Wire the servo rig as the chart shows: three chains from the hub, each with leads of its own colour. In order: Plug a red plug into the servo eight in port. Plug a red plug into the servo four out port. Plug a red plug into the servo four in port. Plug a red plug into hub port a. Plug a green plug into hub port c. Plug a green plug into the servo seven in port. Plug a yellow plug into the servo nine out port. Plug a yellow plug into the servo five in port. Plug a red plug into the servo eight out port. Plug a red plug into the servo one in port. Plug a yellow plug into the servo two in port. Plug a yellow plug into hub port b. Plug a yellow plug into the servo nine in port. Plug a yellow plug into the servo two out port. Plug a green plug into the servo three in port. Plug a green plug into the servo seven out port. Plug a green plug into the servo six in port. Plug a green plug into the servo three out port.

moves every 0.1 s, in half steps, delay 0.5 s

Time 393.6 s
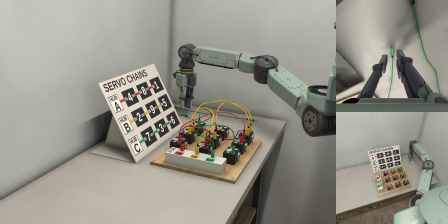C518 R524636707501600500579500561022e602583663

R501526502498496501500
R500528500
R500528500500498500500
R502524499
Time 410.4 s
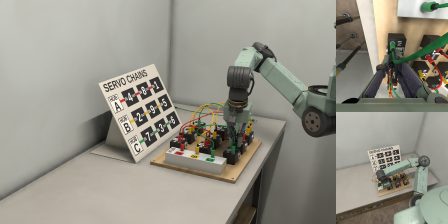C518 R561629580508597522408499538010e590568650

R501500502502500499506
hold
R500500500
R500498500500500500507
R503496505
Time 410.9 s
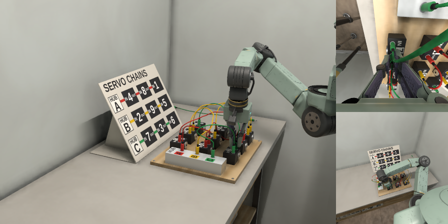C518 R562629580508597522408499538010e590568650

R505496511
R504498509
hold
hold
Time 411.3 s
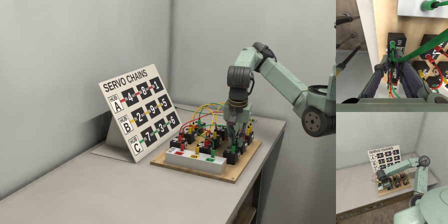C518 R562629580508597523408499538016e590568650

R500500500
hold
hold
R500478500
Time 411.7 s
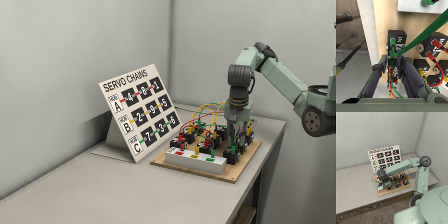C518 R562629582508597522408499538023e592569651

R500456500
R500446500
R500446500498500501500
R503444503495496503500
R508440507488494503500
R510442513486492502500
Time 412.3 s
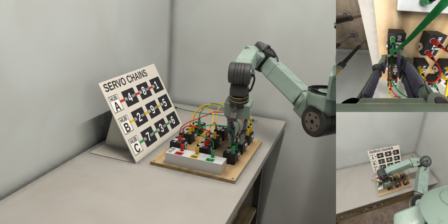C518 R562624582508597523408499538023e593567651

R514448520486490502500
R515458533488486503500
R517462547492480502500e548522533
R523466564493476499500e569516534
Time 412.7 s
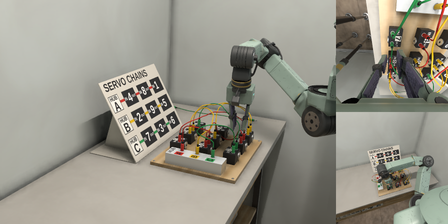C518 R563613582506598520407498537023e595565651

R528472575491476500500e593510534
R532478589492474502500e616510532
R535484596492472502500e628510525
R536492593494472501500e621512515
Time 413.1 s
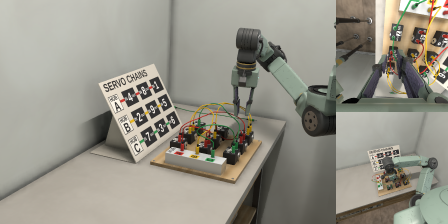C518 R567601589502600509403499526023e605570659

R536500593496472500500e614512505
R533504597499470498500e608508495
R530508603502468499500e599504485
R527510602502468499500e588502481
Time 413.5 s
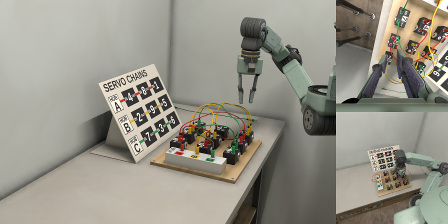C518 R572596605500600503400499509023e622572665

R527512602502468499500e580496477
R528514604502468499500e573492473
R528516604502468499500e565488468
R524518599502468499500e552484470
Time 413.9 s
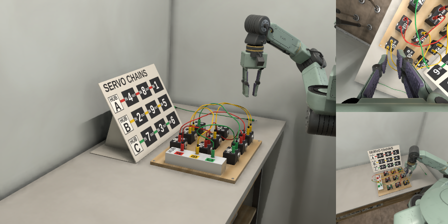C518 R580596626499600500401499487023e648575667

R520518592503470501500e536486477
R519520590503472501500e525498486
R521526589503472501500
R522532587502476499500e513516500
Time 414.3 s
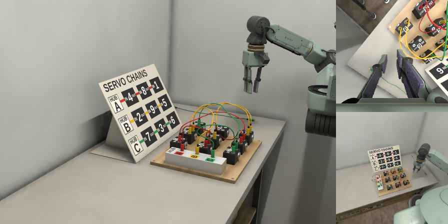C518 R586599649500600499407499463023e666575662

R520538581502478499500e514504496
R518542578504480500500
R516546574503480501500
R512548565502482499500
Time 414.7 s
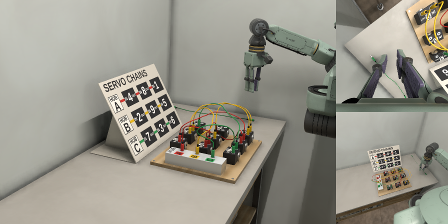C518 R591603669499600499417499444023e675574657

R508550556502484499500
R505554544502484499500
R503552531502486499500
R502548519503488501500
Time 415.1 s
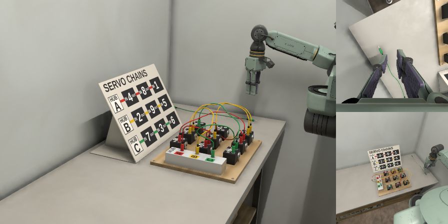C518 R596612687499600500428499431023e677578658

R500546509503490501500e507518501
R499548503
R500546500
R499530498
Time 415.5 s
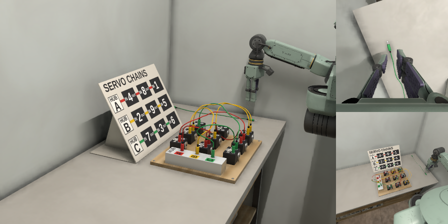C518 R599623698500600499437499422023e677586661

R500510500500500500500
hold
hold
R500506500500498500500
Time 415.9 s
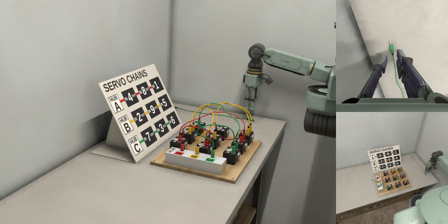C518 R599633700500600500441500419023e678591661

R501514502
R501522502499496498500
R503526501
R502526499500496500500
R502526499
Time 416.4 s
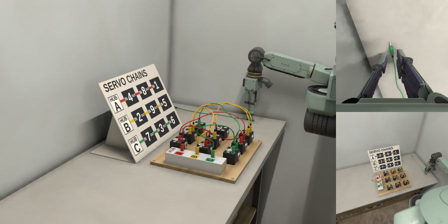C518 R599636700500600500442500419023e679593661

R501524502
R501518502
R500510500
R500504500
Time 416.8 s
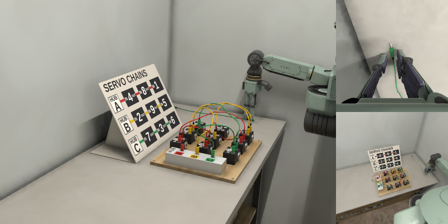C518 R599641700500600500444500417023e679596662

hold
hold
hold
R500500500500500500485
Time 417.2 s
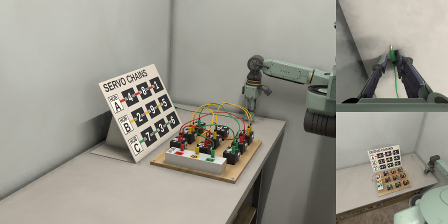C518 R599645700500600500445500417023e680598662

hold
hold
hold
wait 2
R500500500500500500497
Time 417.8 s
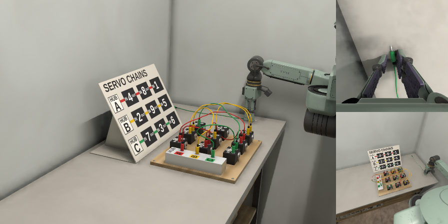C518 R599646700500600500444500417020e680598662

hold
hold
hold
hold
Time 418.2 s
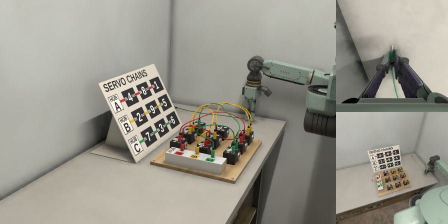C518 R599646700500600500444500417010e680598662

hold
R497484499500504500500
R495468498500506500500
R492462497500508500500
R488468497500510500500
R480472496500514500500
R475476489500518500500
R468476484500520500500
R460476479500522500500
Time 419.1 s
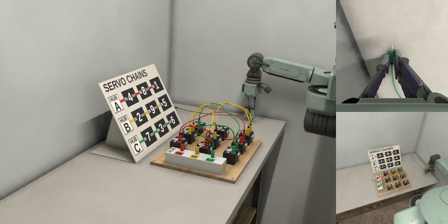C518 R598641700500600500441500419010e679595662

R449476475500526500500
R443480471500526500500
R440484470500528500500
R439490473500530500500
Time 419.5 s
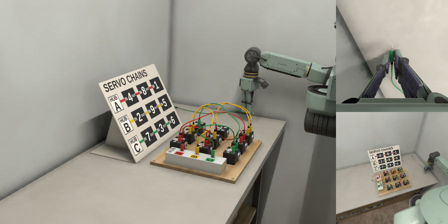C518 R594635698500600500433500426010e676592663

R441496477503532501500
R438502480505536502500
R436504481506538504500
R435506484506536504500
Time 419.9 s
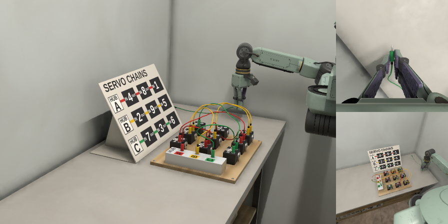C518 R583631693500600500420500440010e668588665

R433508484505538502500
R436510485505538502500
R440510484508536503500
R449510484508536503500
